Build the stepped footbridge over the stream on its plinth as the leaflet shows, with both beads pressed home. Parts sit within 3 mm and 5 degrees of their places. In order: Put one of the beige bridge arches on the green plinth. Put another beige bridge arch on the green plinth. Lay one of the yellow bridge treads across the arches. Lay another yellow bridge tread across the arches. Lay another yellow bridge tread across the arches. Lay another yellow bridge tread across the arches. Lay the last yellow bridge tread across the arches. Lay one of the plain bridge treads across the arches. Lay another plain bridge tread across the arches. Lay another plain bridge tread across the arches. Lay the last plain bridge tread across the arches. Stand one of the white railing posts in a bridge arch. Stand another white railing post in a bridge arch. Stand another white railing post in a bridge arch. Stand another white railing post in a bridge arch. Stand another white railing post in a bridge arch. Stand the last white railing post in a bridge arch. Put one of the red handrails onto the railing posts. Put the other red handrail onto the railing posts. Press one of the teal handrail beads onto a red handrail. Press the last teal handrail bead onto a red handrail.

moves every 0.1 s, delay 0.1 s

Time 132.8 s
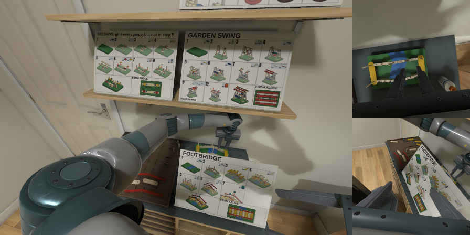C535 R566599282447571547567500574113e644596193 L575659388504599514598499478033e488592367 E542536

L494499500
L485499503
L472499505
L458499508
L447500509
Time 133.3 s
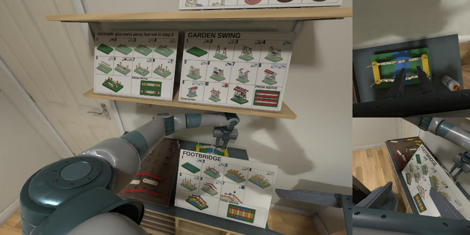C535 R566599282447571547567500574113e644596193 L570659390504599514598499478033e484592368 E542536

L438500509
L433501509
L430500509
L430501505
L430501499
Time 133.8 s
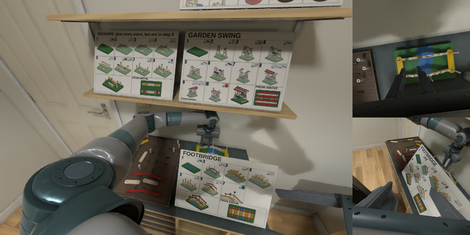C535 R566599282447571547567500574113e644596193 L543659394504599514598499478033e456591372 E542536

L431502492
L432502485
L433504481e438486491
L433505478
L432505480499501501500
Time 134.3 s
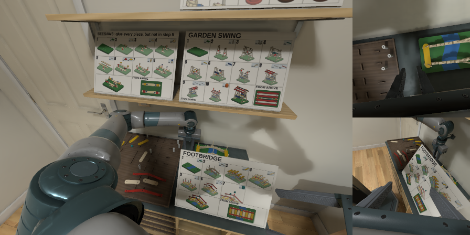C535 R566599283447571547567500574113e644596193 L516661389504599515598499478033e429587369 E542536

L432505482
L431504485
L430503487
L429503489
L429503492
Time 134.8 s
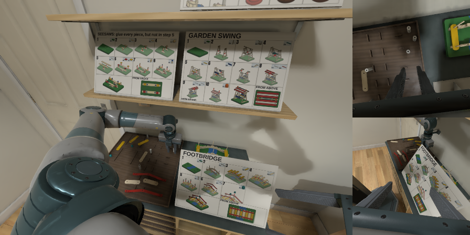C535 R566599283447571547567500574113e644596193 L488663384504599514597499477033e404577362 E542536

L429503494
L430502496
L431501500
L432500505
L432500510500501500500
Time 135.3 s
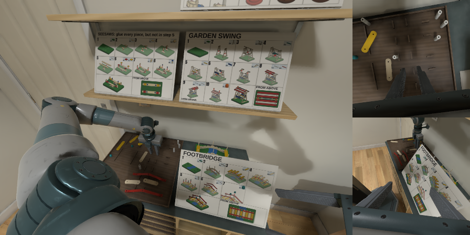C535 R566599283447571547567500574113e645596193 L463665383504599514597499477033e388563353 E542536

L432499514
L433499518500502500500
L433500521
L434501523
L435502524500501501500e491484487
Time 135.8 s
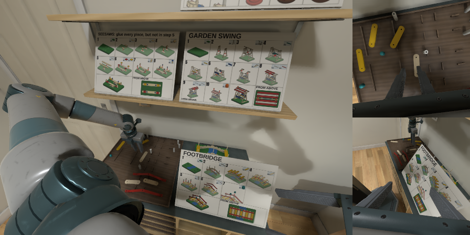C535 R566599283447571547567500574113e645596193 L436665390504599513597499475033e379547344 E542536

L437502525
L438503527501501501500
L441504531501501500500
L444506533
L451507533
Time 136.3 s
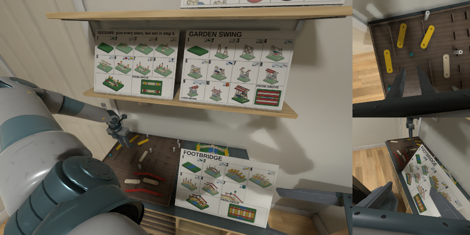C535 R566597283447571547567500574113e645595194 L411666402504599513597499474033e376540340 E542536

L460506530
L468505524
L476504518
L484503512
L491501507
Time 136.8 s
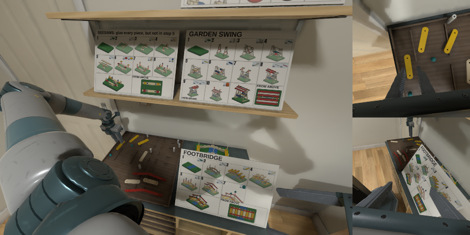C535 R567597283447571547567500574113e645595194 L396669413505599513597499474033e378545342 E542536

hold
hold
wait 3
L501498498
hold
L501498498
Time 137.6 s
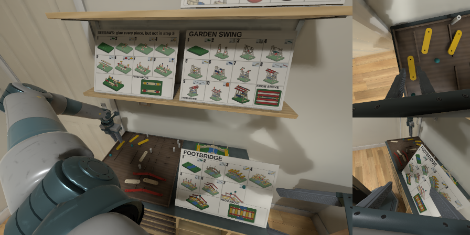C535 R567598283447571547567500574113e645595194 L395669414504599513597499474033e378546343 E542536

hold
hold
hold
L501507499500500501497
L501515499500500501496
L501520499
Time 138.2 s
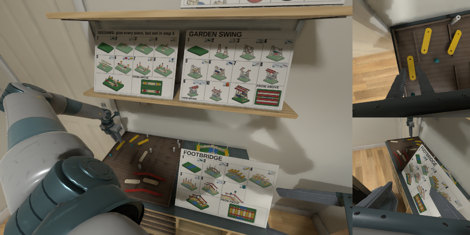C535 R567597283447571547567500574113e645595194 L395669414504599513597500474030e378546343 E542536

L501520499
L500516499
L500513499
L500509499
L500506499
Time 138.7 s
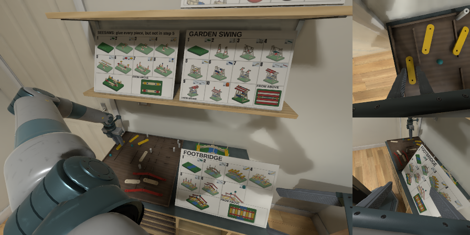C535 R567597283447571547567500574113e645595194 L396677414503599513597500474029e380551345 E542536

L500504499
hold
hold
hold
L500499498500500500494
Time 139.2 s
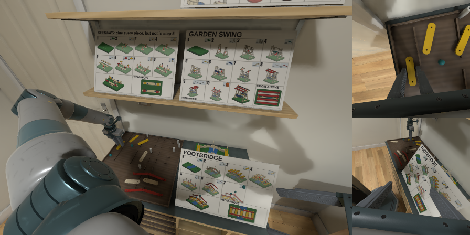C535 R567597283447571547567500574113e645595194 L396679414503599513597500474029e380553346 E542536

hold
L500499498500500500494
hold
L500498499500500500494
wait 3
L500489499
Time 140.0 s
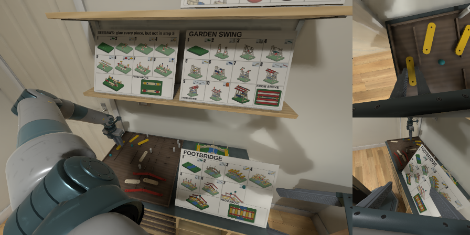C535 R566597283447571547567500574113e645595194 L396679414503599513597500474021e380553346 E542536

L501478498
L509467492
L519462483
L533467473
L542475466
